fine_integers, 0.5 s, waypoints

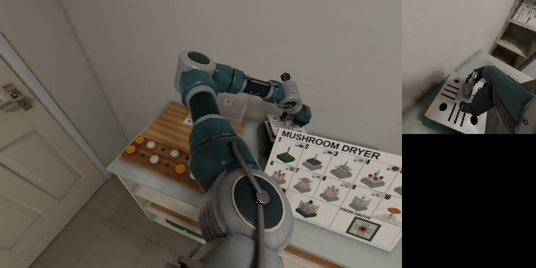R -87 -728 167, 11 -38 -92, -95 -30 1, 46, tips 15 16 124, 24 77 125, 6 77 125, -10 41 66, -21 40 59. Base. Head -68 45. Camera 81 -83 614, 26 -65 -71, -93 -37 0
-8692,-72801,16653,23027,-16801,4672,4601,1497,1600,12434,2419,7673,12516,605,7729,12539,-997,4061,6614,-2125,3972,5891,0,0,0,-11865,7846

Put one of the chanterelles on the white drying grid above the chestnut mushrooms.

-9571,-69938,20319,23037,-16800,4666,4603,1491,1556,12435,2415,7679,12513,586,7695,12538,-1000,4072,6596,-2113,3924,5942,-14,0,-1,-11862,7846
